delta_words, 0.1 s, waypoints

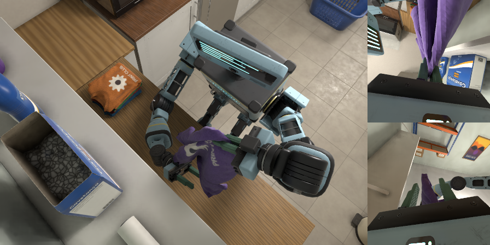R 63 926 159, 71 -41 -57, 71 43 56, 51. L 100 595 207, -72 49 49, -56 0 -83, 7. Base. Camera 2134, 2 92 39, 100 -2 0

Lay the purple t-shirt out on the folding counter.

R right 6 up 1 near 9 ccw 1 L right 1 near 1 tipaway 0 close 2 B500500500
